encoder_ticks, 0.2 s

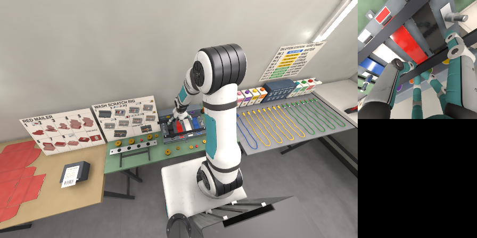R joints -4 24 127 -3 15 8, 531 33 128, 24 0 -97, 97 -2 24, 16, tips 0 -18 146, 89 -29 145, 9 12 145, -9 12 146, -89 -29 145. Torso joints 756. Base. Head -14 54. Camera 12 169 872, 56 -14 -81, -25 -97 0
1998,2326,3489,2012,2219,2143,16,0,-18,146,89,-29,145,9,12,145,-9,12,146,-89,-29,145,756,0,0,2048,1885,2667

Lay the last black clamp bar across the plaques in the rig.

2037,2365,3446,2038,2220,2080,1,0,6,130,89,-29,145,11,-4,138,-12,-4,139,-89,-29,145,756,0,0,2048,1885,2667
